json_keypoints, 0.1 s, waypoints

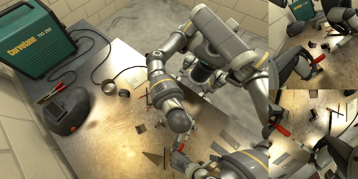R 639 149 169, -40 73 -55, -17 -65 -74, 1, tips 14 29 89, 16 46 91, 6 38 53, -9 35 47, -18 35 43. L 759 175 124, -30 -1 -96, -33 94 9, 1, tips 15 -29 90, 16 -47 91, 5 -38 53, -9 -36 47, -18 -35 42. Camera 838 55 745, -24 -35 -90, -70 70 -9
{"right": {"points": [687.7, 61.6, 234.8, 640.9, 155.8, 176.1, 637.5, 142.4, 160.9], "thumb": [14.0, 28.9, 89.3], "index": [15.7, 46.2, 90.8], "middle": [5.6, 37.8, 52.8], "ring": [-8.7, 35.3, 47.2], "little": [-18.4, 35.3, 42.9]}, "left": {"points": [794.1, 175.7, 238.9, 755.3, 184.2, 125.2, 762.1, 164.9, 123.3], "thumb": [14.8, -29.4, 89.6], "index": [15.7, -46.9, 90.6], "middle": [5.2, -38.1, 52.8], "ring": [-8.9, -36.1, 46.6], "little": [-18.3, -35.3, 42.5]}}

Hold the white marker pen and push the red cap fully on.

{"right": {"points": [687.5, 61.7, 235.0, 640.7, 155.7, 176.0, 637.4, 142.7, 161.3], "thumb": [16.6, 44.1, 80.7], "index": [19.3, 31.3, 80.8], "middle": [5.6, 37.9, 52.8], "ring": [-8.9, 35.5, 47.0], "little": [-18.0, 34.5, 42.9]}, "left": {"points": [790.1, 179.3, 240.6, 749.3, 187.1, 127.5, 756.5, 167.9, 125.5], "thumb": [16.2, -36.7, 86.5], "index": [17.2, -38.3, 85.3], "middle": [5.2, -36.7, 53.5], "ring": [-9.1, -36.3, 46.3], "little": [-17.9, -34.8, 43.0]}}
